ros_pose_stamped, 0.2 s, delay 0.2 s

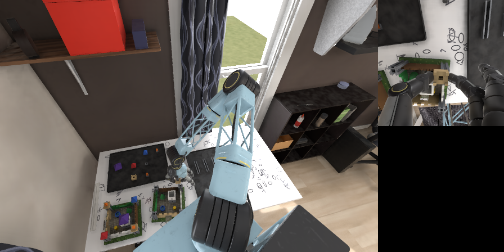R 451 -107 136, 0 1 -100, -55 -83 0, 28, tips 0 -27 175, 30 95 176, 0 24 178, -30 95 176. Base. Camera 3 153 1168, 55 -43 -72, -62 -79 0
pose: {position: {x: 0.4509, y: -0.1074, z: 0.1356}, orientation: {x: -0.957, y: 0.289, z: 0.002, w: 0.002}}
gripper: {position: 0.0282}
thumb: {thumb_x: 0.0000, thumb_y: -0.0274, thumb_z: 0.1754}
index: {index_x: 0.0303, index_y: 0.0954, index_z: 0.1756}
middle: {middle_x: 0.0000, middle_y: 0.0240, middle_z: 0.1776}
ring: {ring_x: -0.0303, ring_y: 0.0946, ring_z: 0.1761}
base: {forward: 0.0000, left: 0.0000, turn_left: 0.000}

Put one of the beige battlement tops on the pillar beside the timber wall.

pose: {position: {x: 0.4327, y: -0.1127, z: 0.1127}, orientation: {x: -0.956, y: 0.293, z: 0.004, w: -0.001}}
gripper: {position: 0.0137}
thumb: {thumb_x: 0.0000, thumb_y: -0.0152, thumb_z: 0.1720}
index: {index_x: 0.0303, index_y: 0.0950, index_z: 0.1759}
middle: {middle_x: 0.0000, middle_y: 0.0039, middle_z: 0.1703}
ring: {ring_x: -0.0303, ring_y: 0.0945, ring_z: 0.1762}
base: {forward: 0.0002, left: 0.0000, turn_left: 0.000}
